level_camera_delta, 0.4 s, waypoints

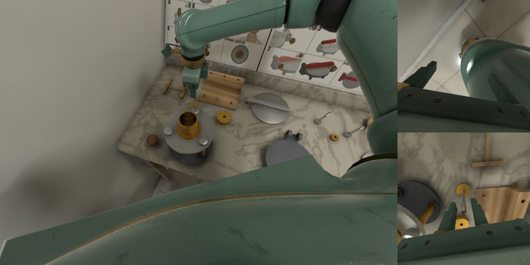R -16 424 377, 0 100 0, 16 0 99, 30. L -240 883 -72, 0 100 0, 97 0 26, 110. Base. Head -15 64. Camera 1351, 0 90 44, 100 0 0

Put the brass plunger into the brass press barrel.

R500500500500500500486 B500500500 E500500
